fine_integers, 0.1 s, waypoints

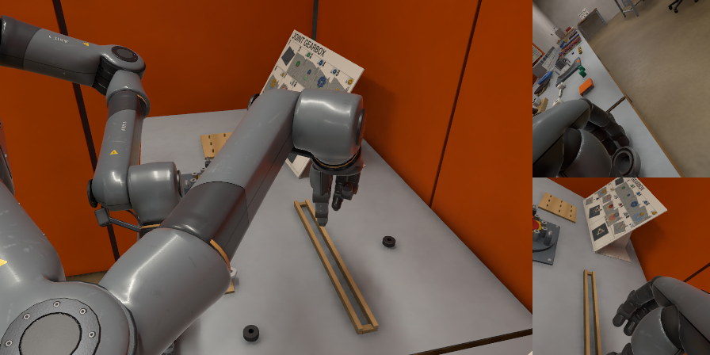R 540 -279 163, -1 0 -100, 79 61 0, 30, tips 16 23 124, 26 70 124, 6 70 124, -13 40 66. L 260 -246 17, 0 -3 -100, 34 94 -3, 33, tips 17 -23 123, 26 -72 125, 6 -74 124, -13 -41 60. Base. Camera 170 -708 559, 44 73 -52, 86 -51 0
54027,-27865,16322,-13815,-28135,-26,3023,1639,2325,12361,2564,7011,12444,560,6985,12443,-1313,4048,6630,25997,-24630,1690,5498,30916,-411,3331,1679,-2316,12326,2584,-7236,12489,560,-7357,12392,-1327,-4052,6002,0,0,0

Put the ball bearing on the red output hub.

54102,-27847,16341,-13814,-28135,-24,2988,1651,2299,12360,2512,6920,12442,560,6873,12415,-1317,4047,6640,26009,-24613,1558,5591,30948,-373,1902,1721,-3156,12186,2590,-6785,12431,560,-6911,12292,-1323,-4050,5888,-5,0,2
